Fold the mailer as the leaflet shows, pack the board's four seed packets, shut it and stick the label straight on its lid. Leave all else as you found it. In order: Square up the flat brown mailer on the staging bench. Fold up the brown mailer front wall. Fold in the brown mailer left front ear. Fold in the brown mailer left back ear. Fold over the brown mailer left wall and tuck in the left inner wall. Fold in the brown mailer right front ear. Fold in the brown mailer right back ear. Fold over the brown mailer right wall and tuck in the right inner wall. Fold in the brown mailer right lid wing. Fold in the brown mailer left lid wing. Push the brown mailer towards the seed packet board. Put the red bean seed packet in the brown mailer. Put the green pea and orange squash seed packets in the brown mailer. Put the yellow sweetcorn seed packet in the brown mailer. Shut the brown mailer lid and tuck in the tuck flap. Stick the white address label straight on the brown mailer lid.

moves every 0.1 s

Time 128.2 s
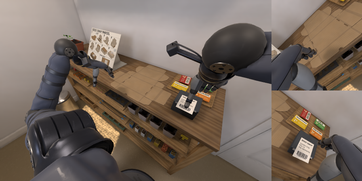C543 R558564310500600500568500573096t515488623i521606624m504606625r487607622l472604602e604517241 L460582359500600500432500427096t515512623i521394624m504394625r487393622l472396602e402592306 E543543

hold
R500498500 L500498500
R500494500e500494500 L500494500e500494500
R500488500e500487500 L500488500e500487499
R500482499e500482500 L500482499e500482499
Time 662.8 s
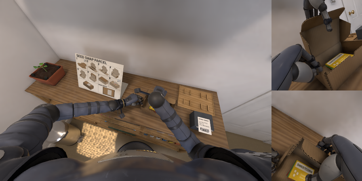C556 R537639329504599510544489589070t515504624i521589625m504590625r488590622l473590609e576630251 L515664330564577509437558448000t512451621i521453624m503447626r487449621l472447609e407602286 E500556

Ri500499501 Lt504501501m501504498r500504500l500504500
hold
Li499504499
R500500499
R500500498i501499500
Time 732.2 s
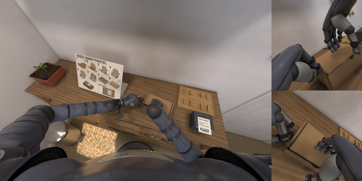C556 R533656315498600496545504589070t515505624i521589625m504590626r487589622l473590609e576631238 L513660328564577508437558448000t511452622i521454624m503447626r487449621l472447609e403600284 E500556

Lt504499500m501504498
Lt504498500
R499500500 Lt504497499m500505497
hold
Lt504496499i499501499
Lt505495498i499502499
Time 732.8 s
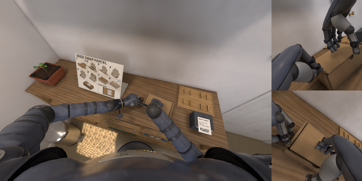C556 R533656315498600496545504589070t515505624i521589625m504590626r487589622l473590609e576631238 L513660328564577508437558448000t511452622i521454624m503447626r487449621l472447609e403600284 E500556

Lt505494498m501505497
Lt505493498i500503499
Lt505491497i500504498m501506497
hold
Lt505493497i499504498
Lt506482491i498510495m501510495
Lt506481490i498511495
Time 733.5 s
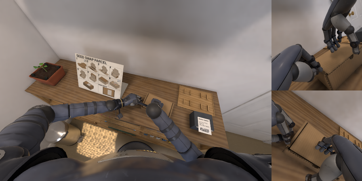C556 R533656315498600496545504589070t515505624i521589625m504590626r487589622l473590609e576631238 L513660328564577508437558448000t510450621i519454624m503446626r487449621l472447609e403600284 E500556

R503499497501500500500t500502500i500498500r500497500l500499500 Lt507480489i499512494m502511494
R512495489505499498500t500510500i500494500m500498499 L500499501
R521492482509498496500t500505500m500495499r500496500l500497500 L500497501t508479489
R525491479511498495500m500495500r500496500l499499499 L500496501t507478488i498511494m500513494
R526491479511498495500t500503500i500496500m500495500r500495500l499501499 L500497501t507477487i498512494
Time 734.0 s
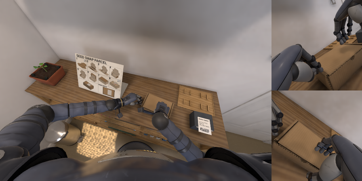C556 R542652308504599510542489590058t515511624i521583625m504585625r488584622l474583611e586629229 L513659328564577508437558448000t512449621i522456623m503446627r487449621l472447609e403600284 E500556

R524493479511498495500m500495500r500495500e536482472 L500498502t507476486m501513493
R523495479512498495500t500505500i500495500m500495500r500495500l499497498 L499497502t506479488i498510494m502511494
R523496479513498494500t500504500i500495500m500495500r500495500l499496498 L499497502t507479488i499511494
R522496479512497494500t500504500i500495500m500495500r500495500l499508498 L500497502t508475485i499514493m501514493
R522496479512497495500t500504500i500495500m500495500r500495500 L500497502t508473483i499514492m503514493
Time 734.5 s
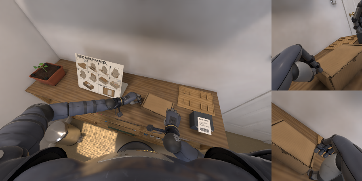C556 R555649297513594533536465587045t515517624i521576625m504578625r488577622l472586610e604617213 L513657329564577508437558448000t511448620i520455623m501447626r487449621l472447609e403599285 E500556

R524497479513498495500t500504500i500496500m500495500r500496500 L501498503500501501500t508476486i499513493m504512494
R527499478513498495500m500496500e532466484 L505498505501502504500t508478487i499512493
R529502476513498495500t500507499i500497500m500498500 L510497508501503507500t509471481i499515492m501515492
R531502475514498495500t500499500i500500501 L512496508501504508500
R531502475514497495500t500506499i500497500m500498500l500491500 L511497508502504508500
